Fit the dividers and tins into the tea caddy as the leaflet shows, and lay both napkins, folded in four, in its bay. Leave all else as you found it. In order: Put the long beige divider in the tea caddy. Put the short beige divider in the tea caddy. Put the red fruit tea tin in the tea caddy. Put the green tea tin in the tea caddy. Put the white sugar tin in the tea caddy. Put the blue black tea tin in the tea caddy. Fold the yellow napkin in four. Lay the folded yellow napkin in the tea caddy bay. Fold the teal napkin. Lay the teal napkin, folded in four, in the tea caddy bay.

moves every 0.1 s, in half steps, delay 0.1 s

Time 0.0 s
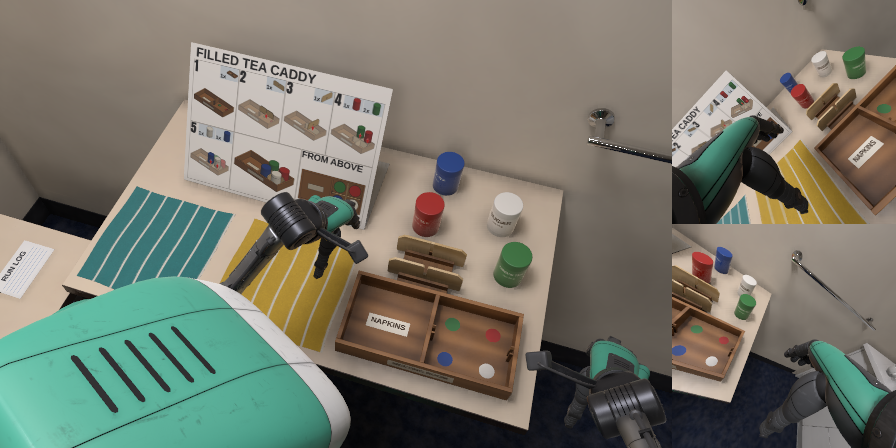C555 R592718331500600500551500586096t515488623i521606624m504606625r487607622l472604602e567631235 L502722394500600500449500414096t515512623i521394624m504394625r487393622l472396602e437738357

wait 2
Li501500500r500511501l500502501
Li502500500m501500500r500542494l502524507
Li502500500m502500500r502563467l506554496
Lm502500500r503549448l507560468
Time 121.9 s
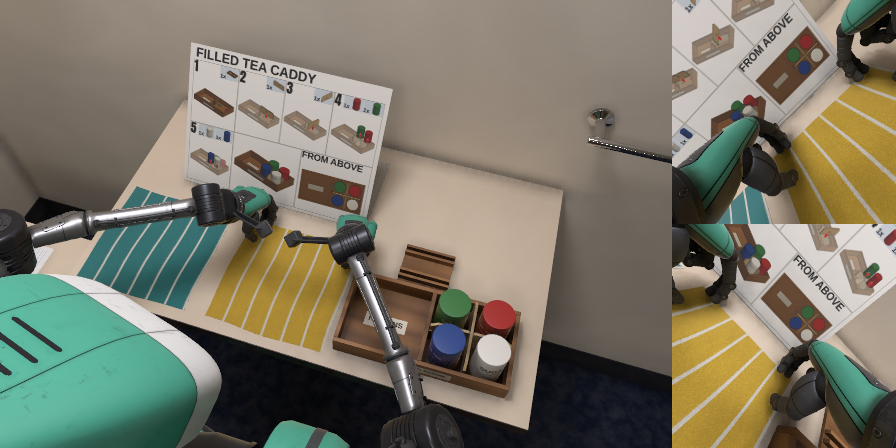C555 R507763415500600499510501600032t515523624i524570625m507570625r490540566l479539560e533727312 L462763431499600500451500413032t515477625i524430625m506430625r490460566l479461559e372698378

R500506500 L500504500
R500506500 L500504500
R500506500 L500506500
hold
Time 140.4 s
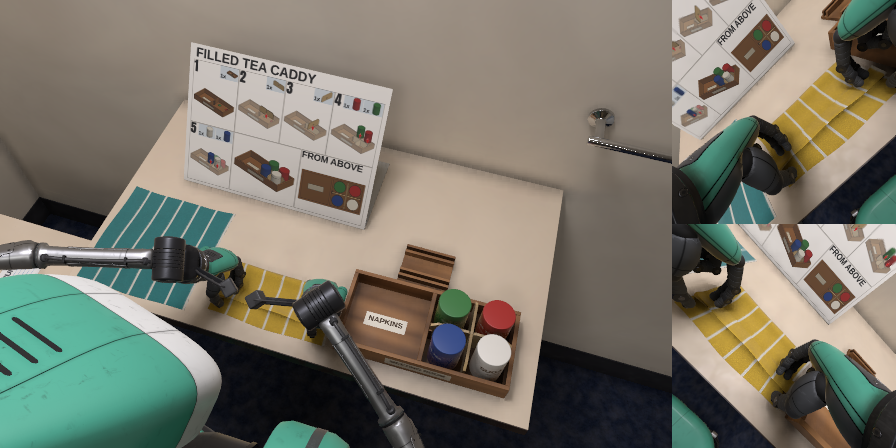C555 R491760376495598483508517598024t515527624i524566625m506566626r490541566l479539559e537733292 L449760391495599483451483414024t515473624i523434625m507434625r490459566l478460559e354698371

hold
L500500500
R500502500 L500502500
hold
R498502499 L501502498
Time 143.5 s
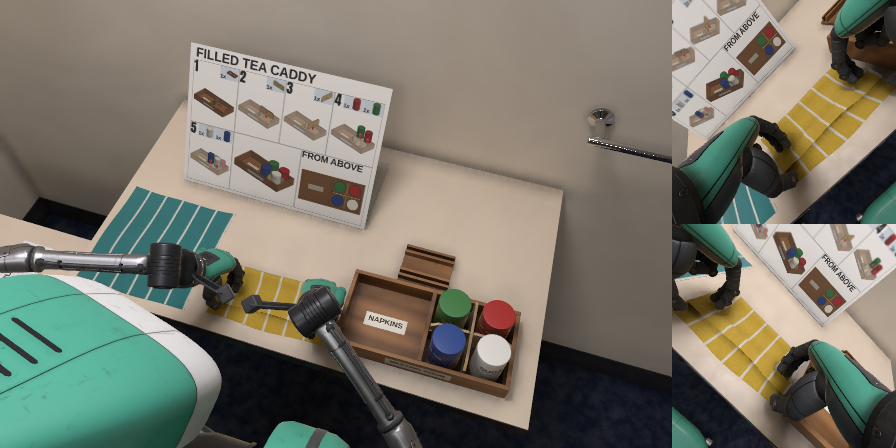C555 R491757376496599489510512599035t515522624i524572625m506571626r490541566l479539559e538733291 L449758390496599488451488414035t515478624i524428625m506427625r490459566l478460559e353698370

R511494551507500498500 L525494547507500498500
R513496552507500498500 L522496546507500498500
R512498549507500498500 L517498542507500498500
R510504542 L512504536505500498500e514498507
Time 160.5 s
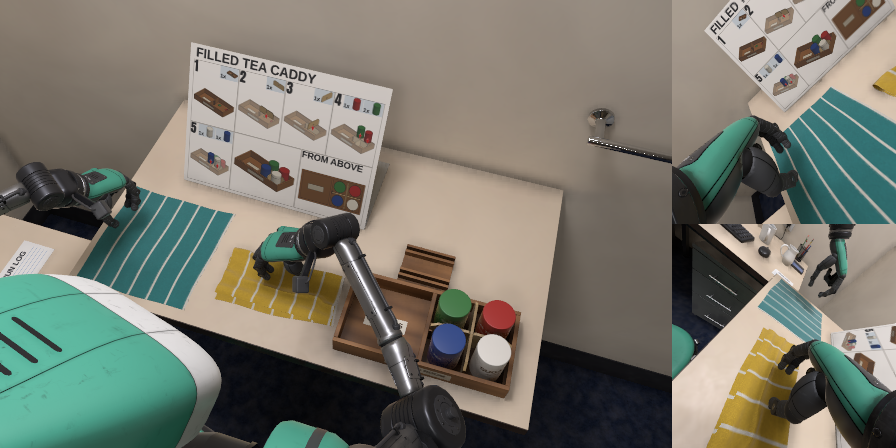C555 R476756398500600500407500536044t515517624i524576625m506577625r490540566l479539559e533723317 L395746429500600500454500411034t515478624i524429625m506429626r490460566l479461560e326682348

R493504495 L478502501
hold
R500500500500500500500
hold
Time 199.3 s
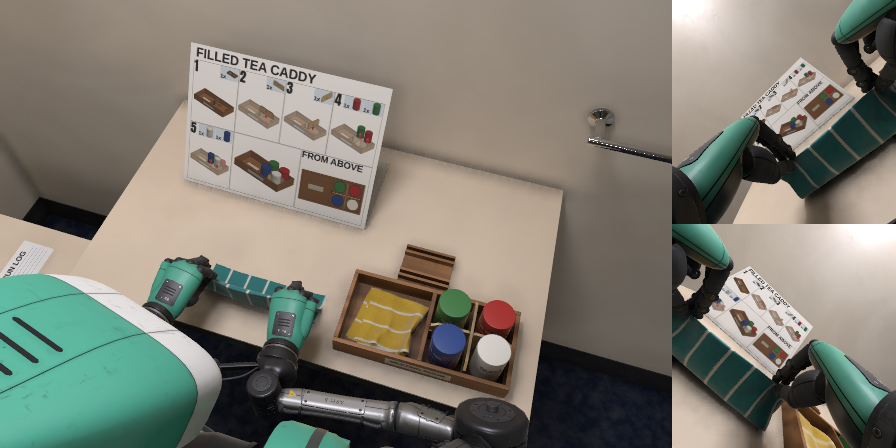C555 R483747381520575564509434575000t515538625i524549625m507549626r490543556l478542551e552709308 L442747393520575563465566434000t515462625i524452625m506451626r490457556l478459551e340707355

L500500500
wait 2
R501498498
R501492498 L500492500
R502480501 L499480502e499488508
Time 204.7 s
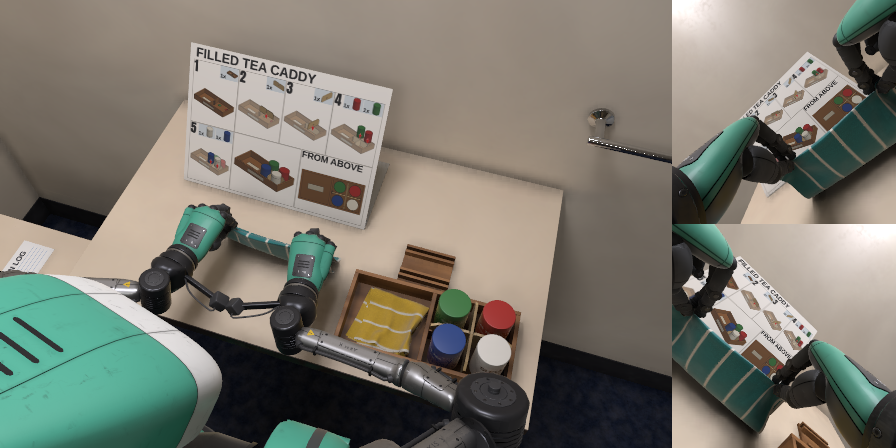C555 R491742404520574564509434574000t515538625i524549625m507549626r490543556l478542551e552703313 L450742417520574564465566434000t515462625i524452625m506451626r490457556l478459551e347705363

R488520457503500499500 L487520459503500499500
R489524460e500512489 L488522462
R490526462 L491524465
R491526467503500499500 L491526467502500501500
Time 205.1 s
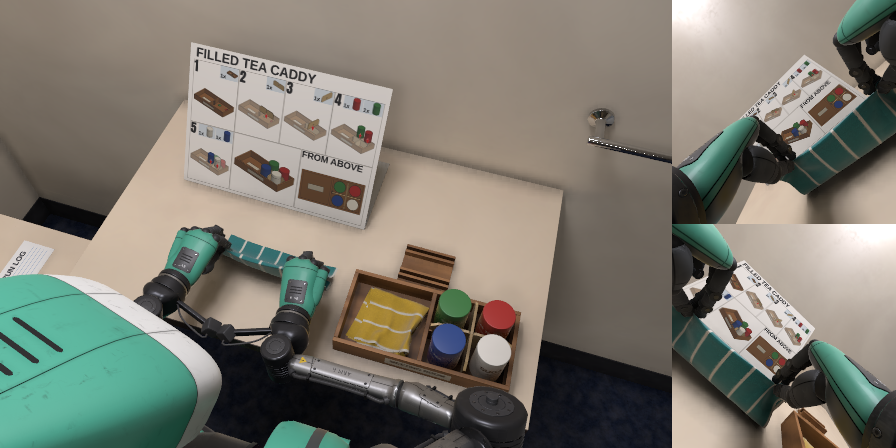C555 R488746394520573565509432573000t515538625i524549625m507549626r490543556l478542551e552707310 L447746407521573565465568435000t515462625i524452625m506451626r490457556l478459551e344707359

R489526471 L490528469
R491526473 L491526471503500499500
R490524475 L491526473e500508494
R491524478 L492524476
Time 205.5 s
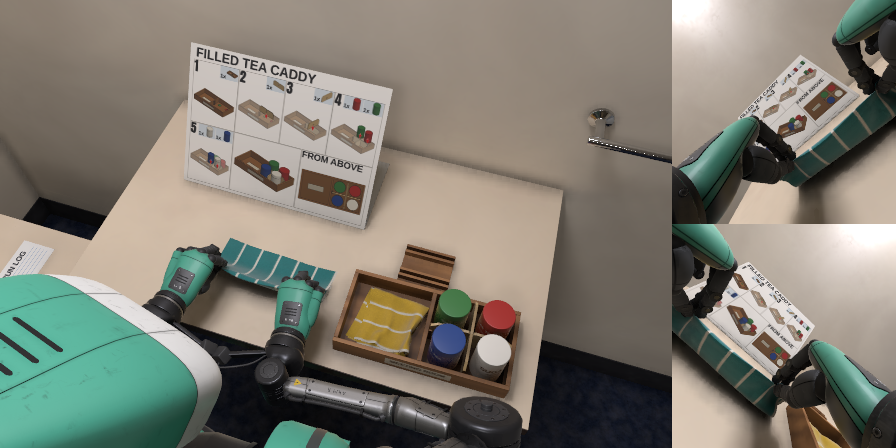C555 R486752388521572566508431572000t515538625i524549625m507549626r490543556l478542551e551711308 L445752401521572566465569436000t515462625i524452625m506452626r490457556l478459551e344710357

R492520480 L494522481
R493518483e496506501 L495522483
R494514487 L497518486
R498508495 L496510492
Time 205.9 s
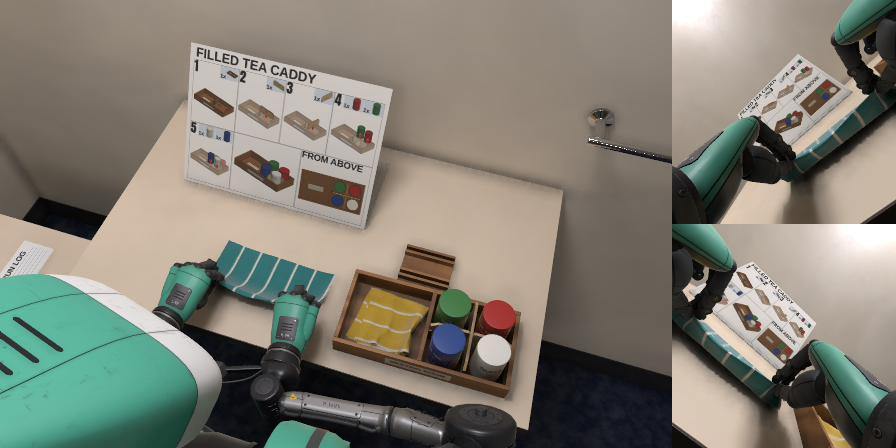C555 R484756384521572566508431572000t515538625i524549625m507549626r490543556l478542551e549713308 L444757397521572566465569436000t515462625i524452625m506452626r490457556l478459551e344711355

L499504497
hold
hold
hold
R497500490497500501500t501512496i498496498m499496497l500500501 L498498493497500501500t501488496i498505498m499505497r500500501
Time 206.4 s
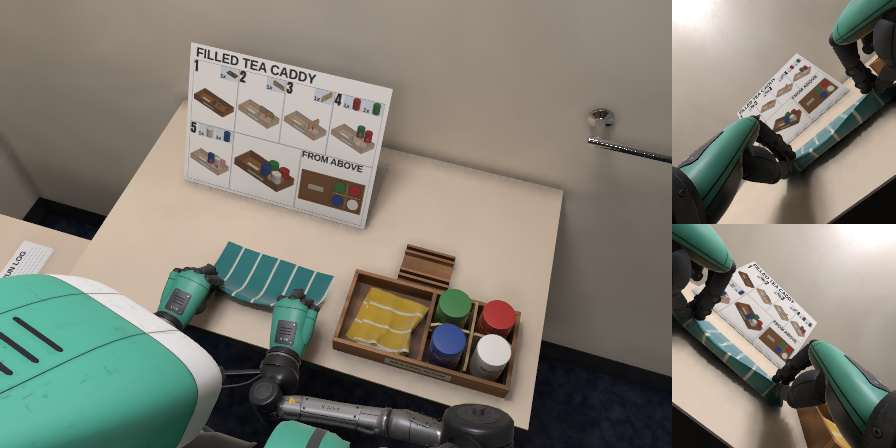C555 R484757384521572566508431572000t515538625i524549625m507549626r490543556l478542551e549713308 L443758396521572566465569436000t515462625i524452625m506452626r490457556l478459551e344712355

R495500483493500502500t500503498i500504500m500505499r500500503 L497500484493500502500t500498498i500496500m500495499r500500503l500501501
R495500479490500503500t500492499i501513501m500515500r500496506l501499504 L493500478490500503500t500508499i500485501m500484500r500502508l501502506
R495498479490500503500t500488500i501515500m500516500r500496507l501498505 L491498478490500505500t500512500i500487500m500484500r500501506l500502505
R494498476488500504500t500488501i500514500m499513500r500499506 L489496477488498504500i500485500m500487500l500501503
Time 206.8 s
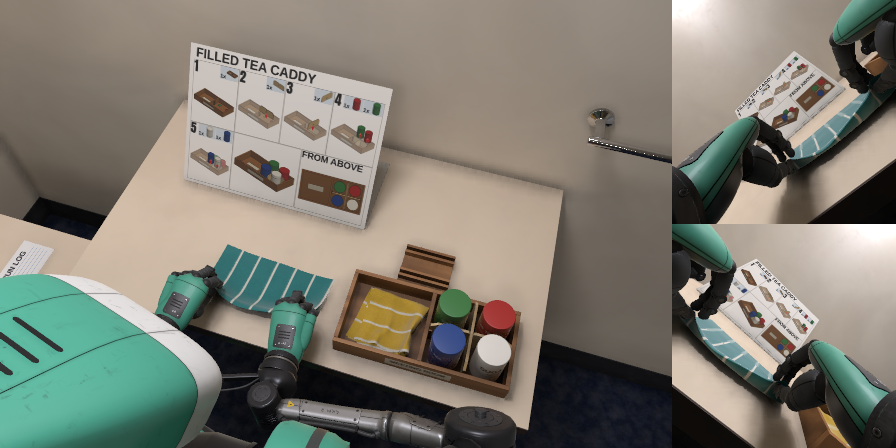C555 R483757379519576562510436576014t515532624i525560626m507562625r490540562l479541555e550713306 L442758392519576562464564432014t515468624i524440626m506438626r490459563l479461556e342711354

R494498476485500505500t500494500i499508500 L492496476486498503500i499492500r500500502l500500502
R493498478485500505500i499503500m500502500r500500502l500500502 L496498477485500505500
R494498481483500505500 L497498480485500505500r500500502l501500502
R497498486483500505500r500500501l500500502 L496496488483500505500r500500502
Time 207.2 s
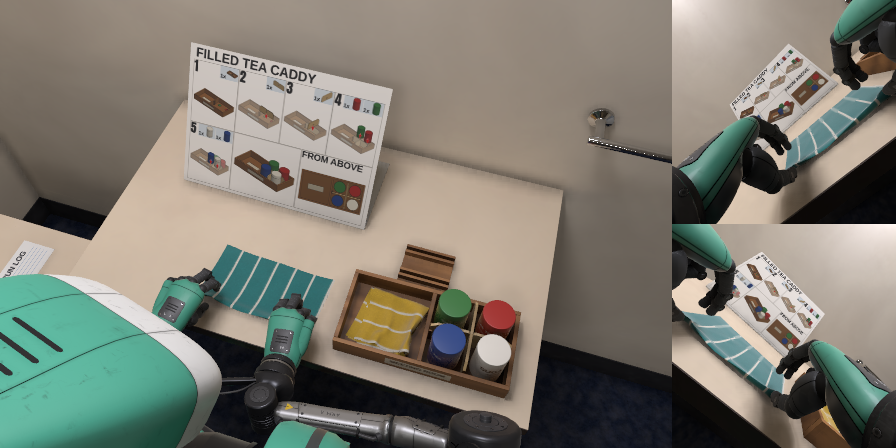C555 R481757375517582554512444582026t515526624i524567625m506568625r490540565l479540557e551713305 L441758388516582555462556426026t515473625i523432625m506432625r490459564l478461558e341710354

R499496491485500505500e505488504 L496492492483500505500r500501501l500500502
R498492495486500503500l500499501 L498488495485500505500r500501501
R497486497486500503500 L498486495485500505500
R497482497486500503500 L497484497486500503500
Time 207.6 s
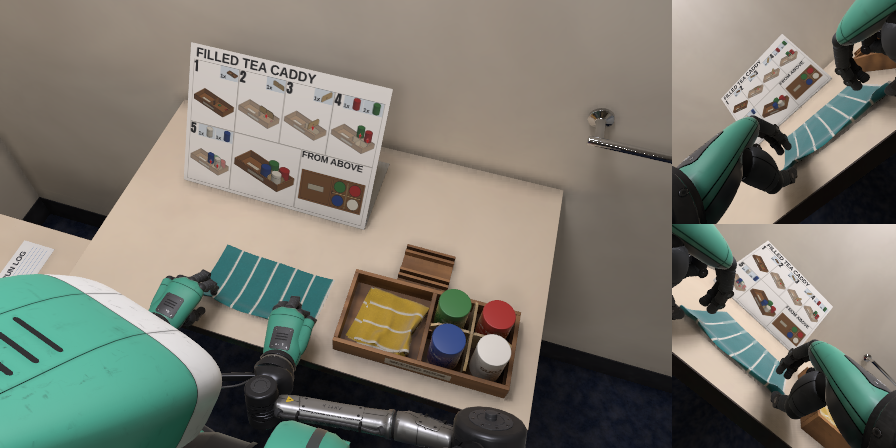C555 R481756373514588545513454588026t515526624i524567625m506568625r490540566l478540559e552711305 L440756385513588545461546420026t515474625i523432625m506432625r490460566l479461560e340708354

R499482496488500504500 L498482499488500504500e497480509
R499484497490500503500 L501482498490502503500
R501486498490500503500 L503486499493500502500
L500494500495500502500
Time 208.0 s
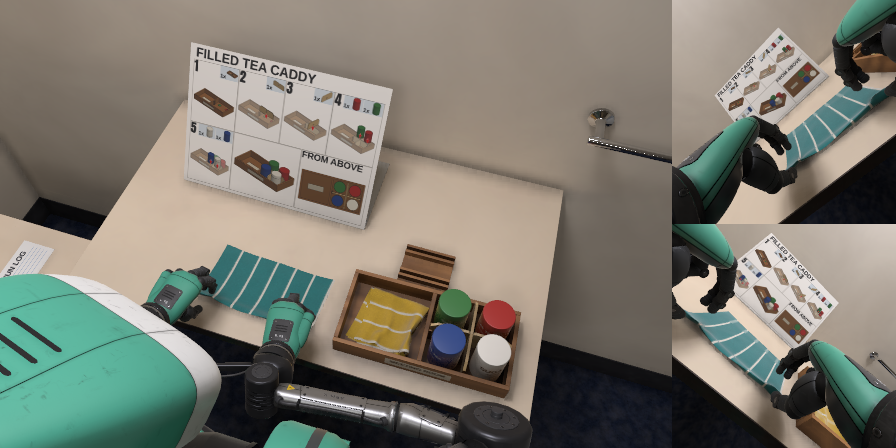C555 R480753372512592537514462591026t515526624i524567625m506568625r490540566l478539559e553709306 L440753385512592537459539417026t515474625i523432625m506432625r490460566l478461560e339704356

R500496500
hold
hold
R499498504498494499500t500497500i500504500m500503500 L493494502498500499500
R499498508494488498500t500491500i500509500m500509500 L487490506
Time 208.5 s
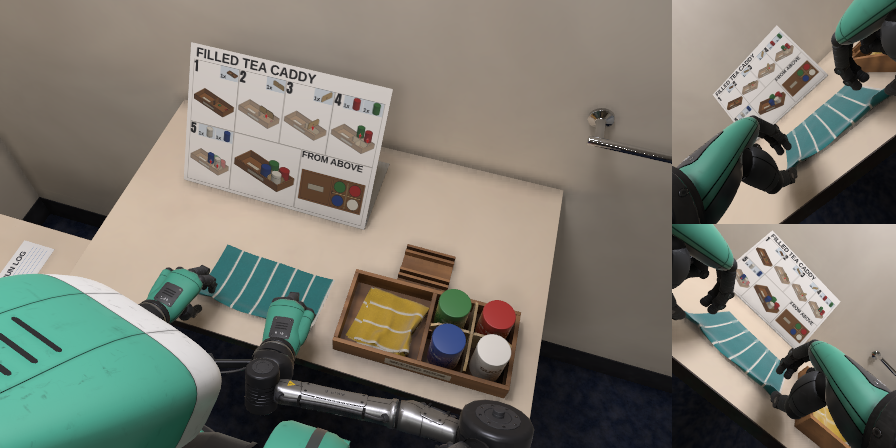C555 R480752372511593535515463592026t515526624i524567625m506568625r490540566l478539559e553708306 L440753385511593536459537417026t515474625i523432625m506432625r490460566l478461560e339704356

R497496509492484497500 L492492505497500501500
R494494511492484497500 L497496503
R497496508496490499500
hold
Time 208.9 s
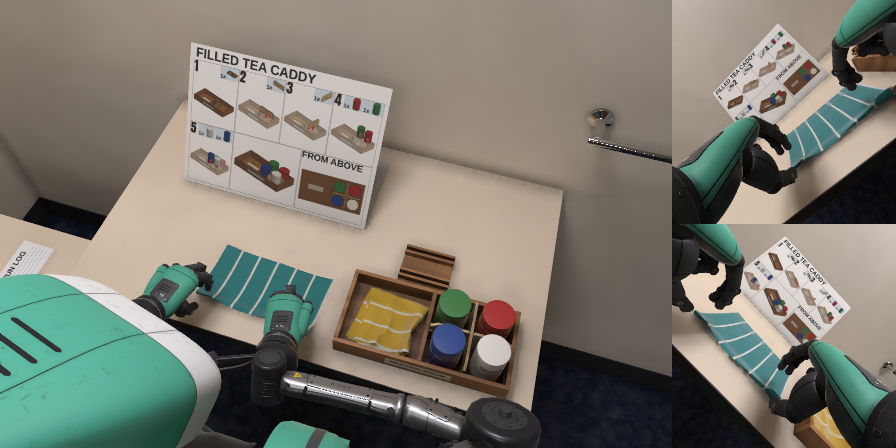C555 R479752374509594532503468595044t515518624i524576625m506576625r490540566l478539559e555705306 L438751386510593534459535416026t515474625i523432626m506432625r490460566l478461560e338701356

R501498498500498500500
hold
hold
R496500505498494499500 L496498511497500501500
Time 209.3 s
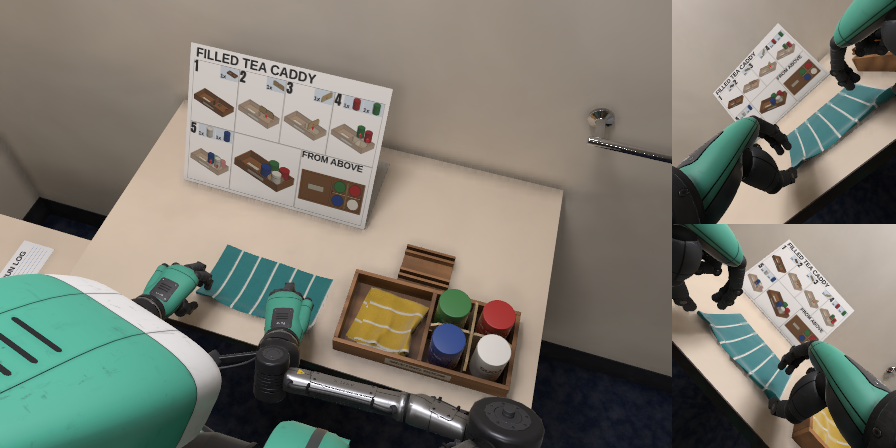C555 R479751374509594532502468595044t515517624i524576625m506577625r490540566l478539559e555704306 L438751386510593534459535416026t515474625i523432625m506432625r490460566l478461560e338701356

R494498511494488498500 L490494522493500502500
R495496515492482499500 L488488528491500501500
R495494515490480498500 L488486528489500502500
R494494517489478496500 L485486529488500504500
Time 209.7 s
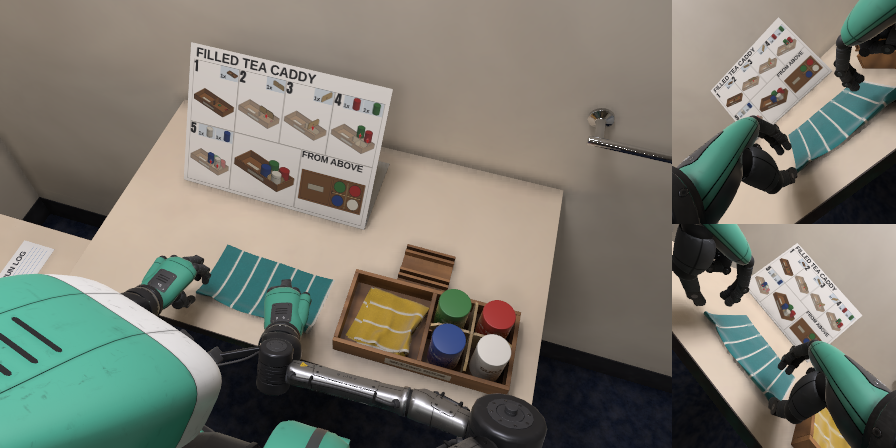C555 R478751376507596528493472596044t515517624i524576625m506577625r490540566l478539559e556701306 L436750390509595529459531414026t515474625i523432625m506432625r490460566l478461560e336697355

R495494519489476496500e506470513 L482484532488500504500
R493496521488472498500 L478484537488498504500
R490496522486470497500 L478484539486500503500
R488496521487470495500 L474482537488500504500
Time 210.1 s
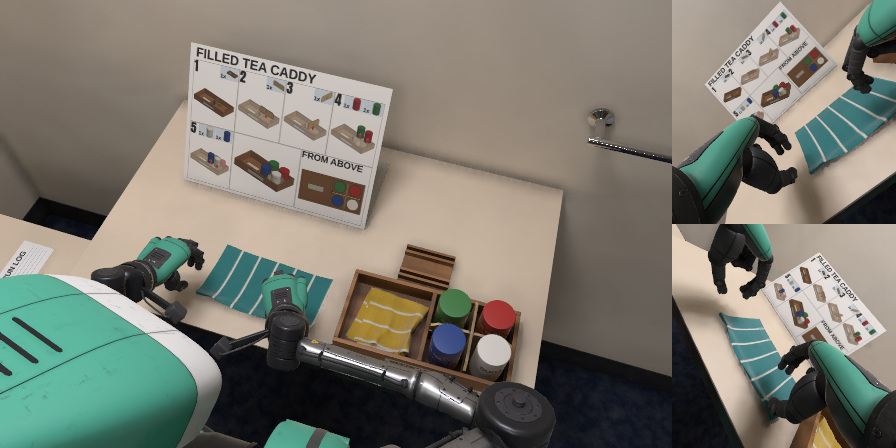C555 R477751380505598521474481595044t515517624i524576625m506577625r490540566l478539559e557695309 L432747397506598520458521412026t515474625i523432626m506432625r490460566l478461560e333692355

R488496521487468495500 L468482535490500503500
R489498519488466498500 L466482536493500502500
R489500519491466501500 L465484538493502502500
R489502519493466502500 L464482540493502502500
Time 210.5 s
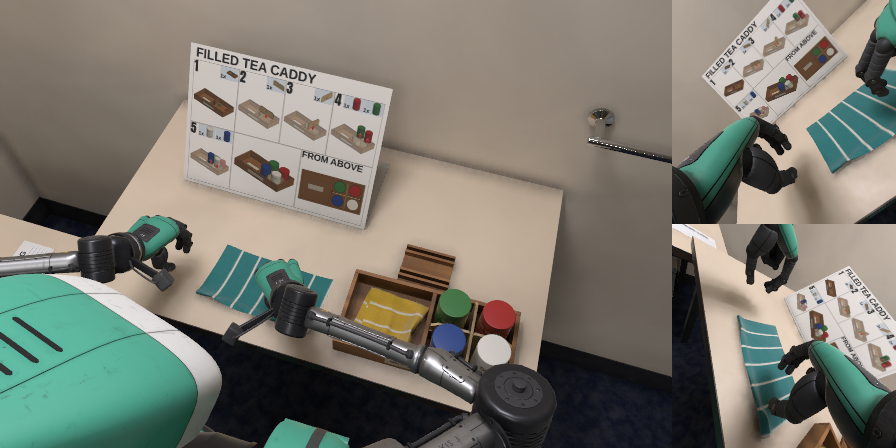C555 R474750384505599514454490588044t515517624i524576625m506577625r490540566l478539559e557691313 L426744403504599514458514411026t515474625i523432625m506432625r490460566l478461560e331688353

R488504521494464500500e491474524 L462482540493502502500
R488508521494464500500 L463482538493502502500
R488510521494466500500 L464484536493502502500
R486510521494468500500 L462484533495500502500
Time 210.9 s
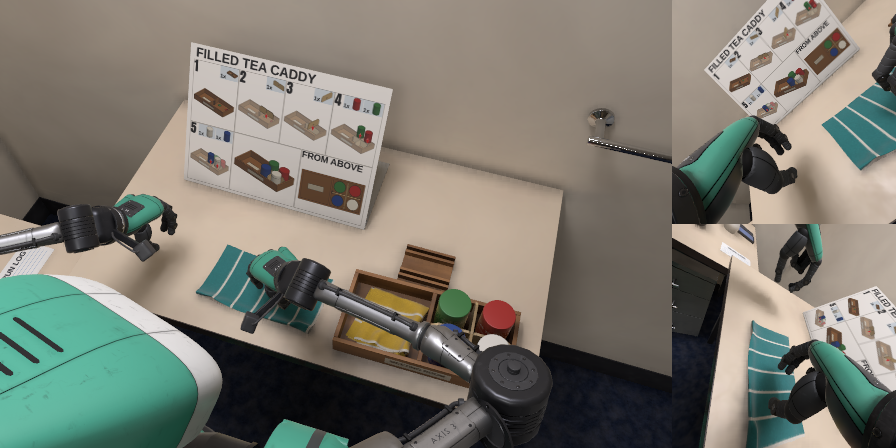C555 R471752388501600509431495572044t515517624i524576625m506577625r490540566l478539559e554686319 L417740412503600508456508411026t515474625i523432625m506432625r490460566l478461560e328684350

R486508521494468500500 L463482531495500502500
R489510519494470500500 L465486528495500502500
R489512517494472500500 L467490526495502502500
R489510513494474500500 L470492523495502502500
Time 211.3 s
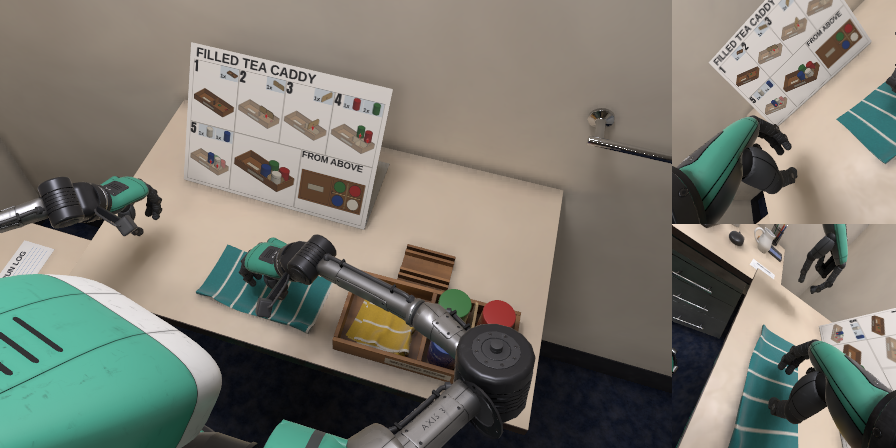C555 R469754392500600505418498557044t515517624i524576625m506577625r490540566l478539559e550685324 L410737418501600504455505411026t515474625i523432626m506432625r490460566l478461560e327682349

R488508510496476501500 L472490520495500502500
R490508511496478501500 L475490516496500501500
R494506511496482499500 L481492512
R496504505 L489496507
